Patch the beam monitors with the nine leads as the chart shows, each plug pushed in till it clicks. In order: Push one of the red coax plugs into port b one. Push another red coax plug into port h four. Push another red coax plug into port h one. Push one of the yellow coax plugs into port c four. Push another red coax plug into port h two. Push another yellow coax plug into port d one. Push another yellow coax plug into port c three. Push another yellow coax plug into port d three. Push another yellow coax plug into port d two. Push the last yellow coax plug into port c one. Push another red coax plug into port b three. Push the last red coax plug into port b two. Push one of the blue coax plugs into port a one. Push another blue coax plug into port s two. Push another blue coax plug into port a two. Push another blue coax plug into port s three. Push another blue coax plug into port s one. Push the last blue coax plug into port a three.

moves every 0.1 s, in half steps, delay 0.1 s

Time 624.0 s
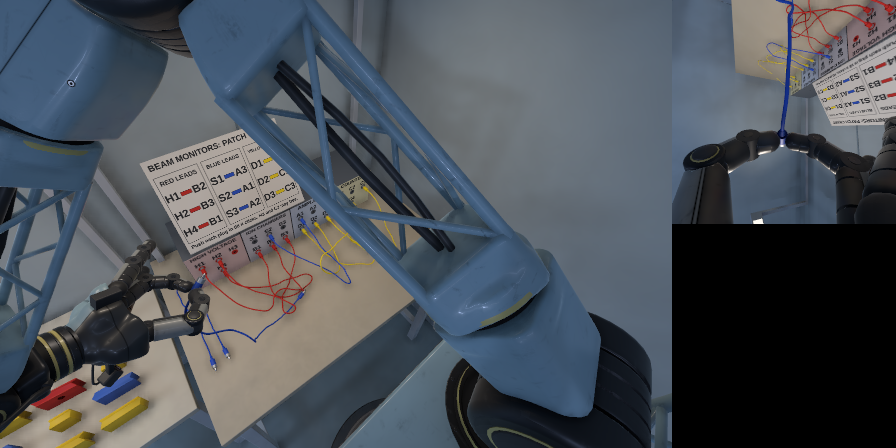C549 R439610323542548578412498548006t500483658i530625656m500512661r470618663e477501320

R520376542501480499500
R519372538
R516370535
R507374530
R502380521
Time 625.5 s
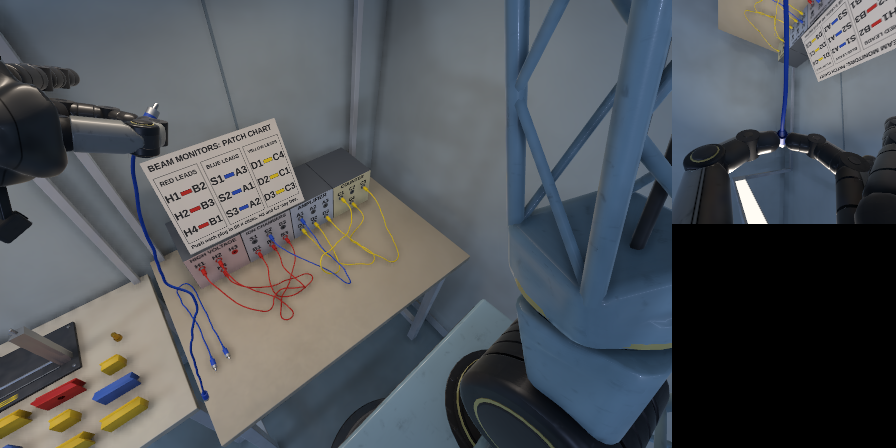C549 R444547334537547580410499543006t500483658i530625656m500512661r470618663e522469300

R500500500
hold
hold
hold
hold
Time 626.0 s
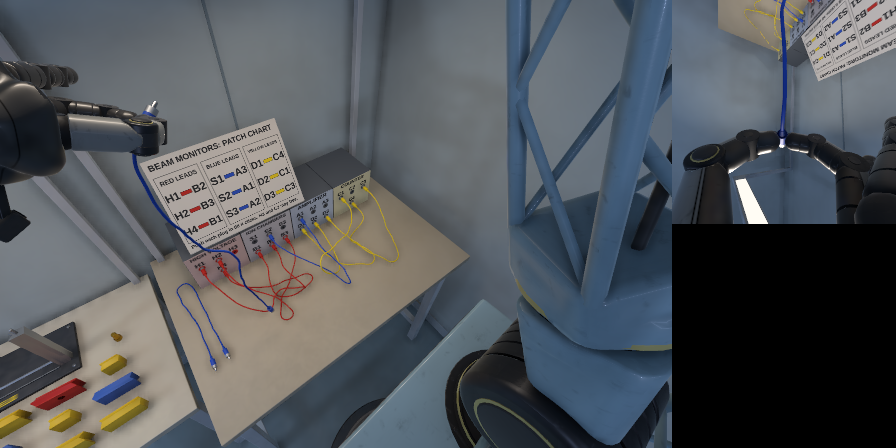C549 R444547334537547580410499543006t500483658i530625656m500512661r470618663e522469300

hold
hold
hold
hold
hold
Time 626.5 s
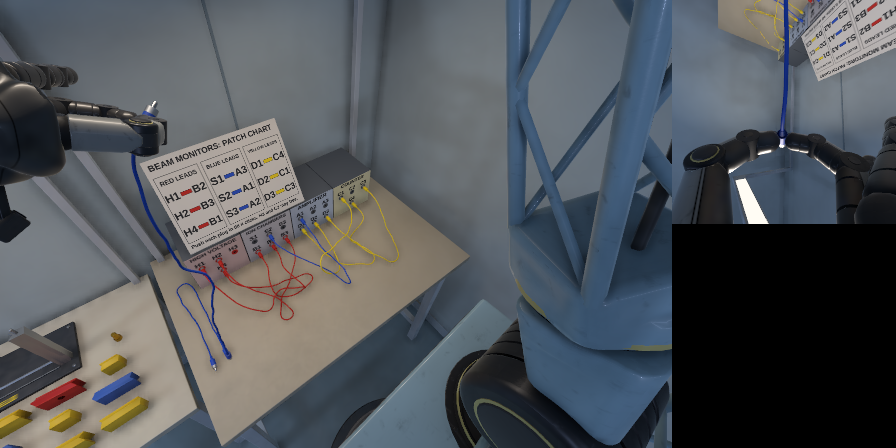C549 R444547334537547580410499543006t500483658i530625656m500512661r470618663e522469300

hold
hold
hold
hold
hold
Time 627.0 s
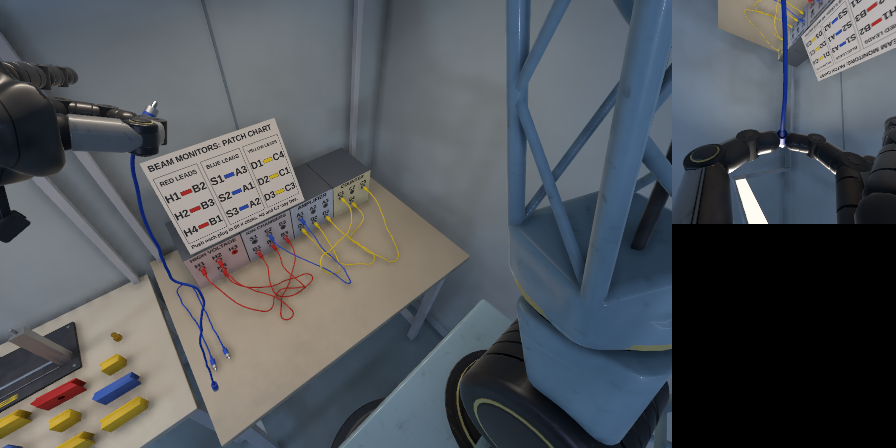C549 R444547334537547580410499543006t500483658i530625656m500512661r470618663e522469300

hold
hold
hold
R507518513
R514538523499498501500
